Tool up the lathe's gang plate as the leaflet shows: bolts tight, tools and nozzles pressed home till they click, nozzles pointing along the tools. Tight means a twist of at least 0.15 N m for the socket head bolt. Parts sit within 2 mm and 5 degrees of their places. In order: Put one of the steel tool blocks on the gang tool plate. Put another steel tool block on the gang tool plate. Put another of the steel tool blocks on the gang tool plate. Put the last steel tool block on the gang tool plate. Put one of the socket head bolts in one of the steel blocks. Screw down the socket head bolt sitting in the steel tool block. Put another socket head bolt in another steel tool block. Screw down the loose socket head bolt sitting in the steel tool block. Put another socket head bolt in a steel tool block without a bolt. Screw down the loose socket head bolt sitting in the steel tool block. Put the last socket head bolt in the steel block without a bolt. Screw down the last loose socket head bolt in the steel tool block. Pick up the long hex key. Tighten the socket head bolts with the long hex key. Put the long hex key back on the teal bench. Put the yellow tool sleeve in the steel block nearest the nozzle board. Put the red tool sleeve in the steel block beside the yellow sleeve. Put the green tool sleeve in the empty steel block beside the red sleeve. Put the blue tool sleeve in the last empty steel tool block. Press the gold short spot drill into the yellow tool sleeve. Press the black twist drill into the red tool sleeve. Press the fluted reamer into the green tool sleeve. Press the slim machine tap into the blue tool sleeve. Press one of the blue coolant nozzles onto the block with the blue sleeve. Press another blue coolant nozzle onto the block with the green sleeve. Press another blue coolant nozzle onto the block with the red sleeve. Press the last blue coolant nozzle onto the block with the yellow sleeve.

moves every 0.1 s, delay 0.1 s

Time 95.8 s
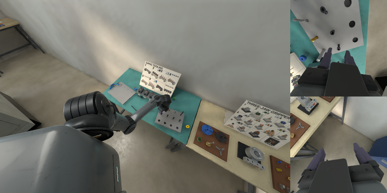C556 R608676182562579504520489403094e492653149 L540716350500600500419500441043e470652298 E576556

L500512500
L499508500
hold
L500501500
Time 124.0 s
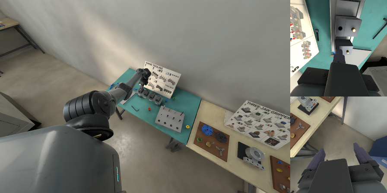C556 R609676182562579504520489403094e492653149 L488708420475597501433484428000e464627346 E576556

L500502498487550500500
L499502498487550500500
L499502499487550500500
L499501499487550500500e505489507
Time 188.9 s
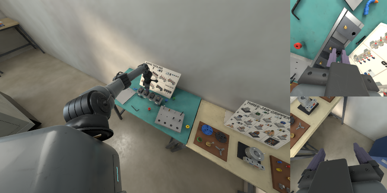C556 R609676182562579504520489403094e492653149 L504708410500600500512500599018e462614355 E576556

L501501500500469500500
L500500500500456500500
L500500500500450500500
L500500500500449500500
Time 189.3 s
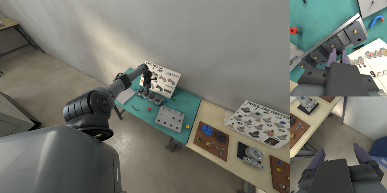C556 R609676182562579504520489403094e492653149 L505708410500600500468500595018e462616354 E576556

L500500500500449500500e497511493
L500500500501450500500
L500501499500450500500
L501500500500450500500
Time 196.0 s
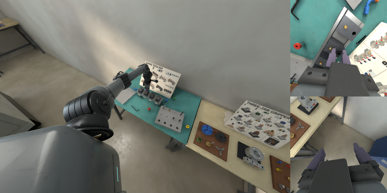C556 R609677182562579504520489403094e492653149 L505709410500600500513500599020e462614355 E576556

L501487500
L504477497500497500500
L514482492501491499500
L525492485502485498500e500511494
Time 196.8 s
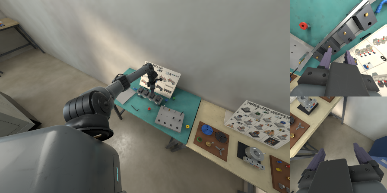C556 R609676182562579504520489403094e492653149 L517701402502600504485497599043e461618353 E576556

L526501481501482498500
L525502481501482498500
L521502483501484498500
L518501485501486498500
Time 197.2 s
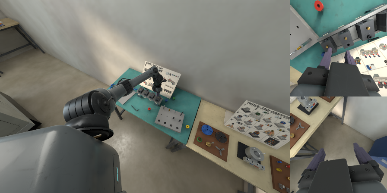C556 R609677182562579504520489403094e492653148 L529701394504600506457496590043e466623348 E576556

L519501484500485498500
L521501481500483498500
L521501480500482498500
L519501480500482498500e512512485
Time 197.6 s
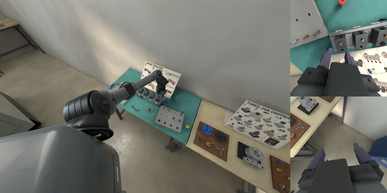C556 R609677182562579504520489403094e492653148 L538702387505600508437497577043e470627344 E576556

L517500482500483498500e512512485
L516500483500484498500
L516500482500484498500
L516500481499483499500
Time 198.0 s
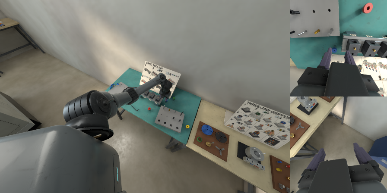C556 R609676182562579504520489403094e492653149 L546702378506599510418499558043e474632338 E576556

L516500480499482499500
L515499479499482498500
L514499479498482498500e512510479
L514499480498482499500e513512473
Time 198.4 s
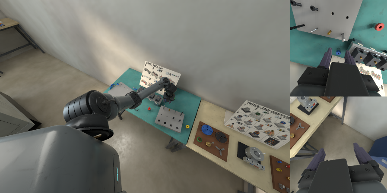C556 R609676182562579504520489403094e492653148 L553702369505599510406502533043e480635331 E576556

L512499480499483499500e511512472
L510499481499484499500e508511475
L509500481498483500500e508509478
L510500480498482500500
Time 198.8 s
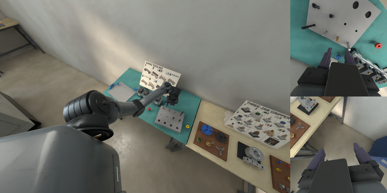C556 R608677182562579504520489403094e492653149 L558701361505600508400504507043e484641320 E576556

L510501479498482500500
L509501479498482500500
L509502479498482500500
L508503478497482500500
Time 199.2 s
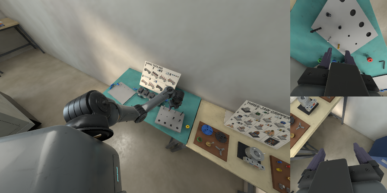C556 R609676182562579504520489403094e492653148 L562701351503600506402504479043e488643312 E576556

L507503478497482501500
L507504479497482501500
L507509480498484500500
L505516483498486500500
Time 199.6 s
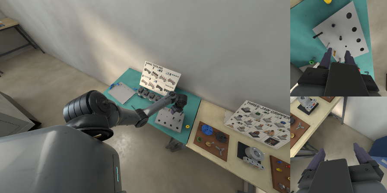C556 R609676182562579504520489403094e492653149 L566703342501600502412501452043e489644305 E576556

L502520490499492500500
L501519497500497500500
L500512500
hold
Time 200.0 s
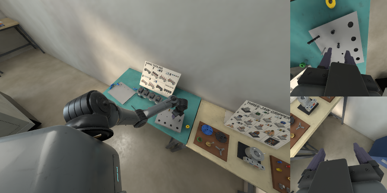C556 R609676182562579504520489403094e492653149 L567711337500600500420500441043e488645306 E576556

L500501500
hold
L500500500
hold
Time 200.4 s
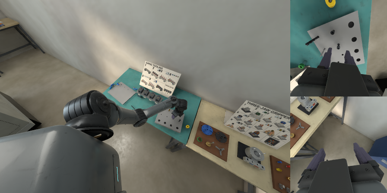C556 R609676182562579504520489403094e492653149 L567712337500600500420500441043e488645307 E576556

L500501500500500500486
L500507501
L500513501499500501500
L500515501
L500515501
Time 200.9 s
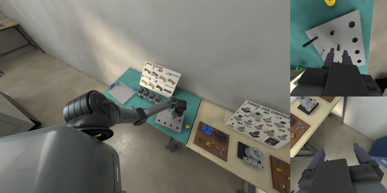C556 R609676182562579504520489403094e492653149 L567716337499600500419499441029e488644308 E576556

L500513500
L500511499
L501507500
L500503501
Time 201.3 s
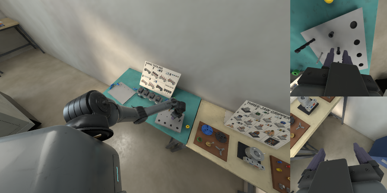C556 R609676182562579504520489403094e492653149 L567721337499600499420499441029e489643310 E576556

hold
L500500500500500500471
hold
hold
hold
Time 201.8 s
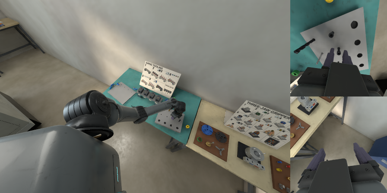C556 R609676182562579504520489403094e492653149 L567722337499600500420499441029e489643311 E576556

hold
hold
hold
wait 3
L500488499
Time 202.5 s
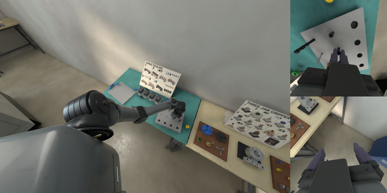C556 R609676182562579504520489403094e492653149 L567722337499600500420499441011e489643311 E576556

L499475501
L493468510500501500500
L485467520
L478470529500502500500
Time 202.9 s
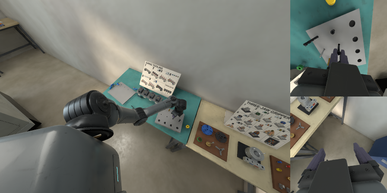C556 R609676182562579504520489403094e492653149 L566712339500600500419500441011e488644308 E576556

L475475534
L474479536500502501500
L475481534500502501500
L480486527500502501500
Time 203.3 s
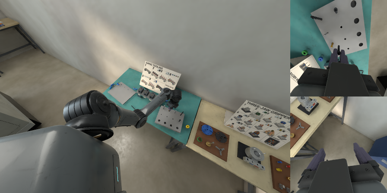C556 R608676182562579504520489403094e492653149 L556700353500600500418500443011e488645306 E576556

L485490521
L485491522500501500500
L481489527500502500500
L478488531
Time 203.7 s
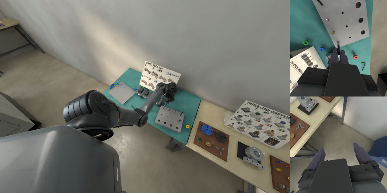C556 R609676182562579504520489403094e492653149 L548695364500600499416500445011e489644307 E576556

L478487531500501500500
L481490525500502500500
L485493519
L483493523501501501500
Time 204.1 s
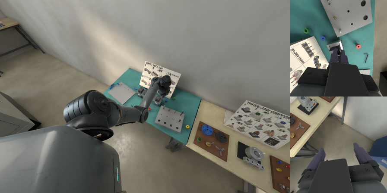C556 R609676182562579504520489403094e492653149 L538690377500600499415500447011e490642312 E576556

L478491531501502501500
L473491537500502500500
L472494538500502500500
L475502534500502500500
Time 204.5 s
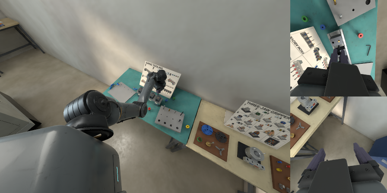C556 R609676182562579504520489403094e492653149 L529687390499600499414499450011e488639320 E576556

L480510527500502500500
L489515515
L497516504
L500511499
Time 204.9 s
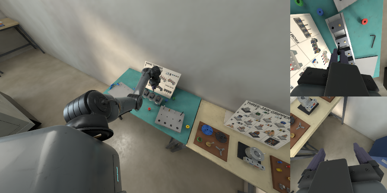C556 R608677182562579504520489403094e492653149 L520690402499600499412499452011e480635331 E576556

L500504500
hold
hold
hold
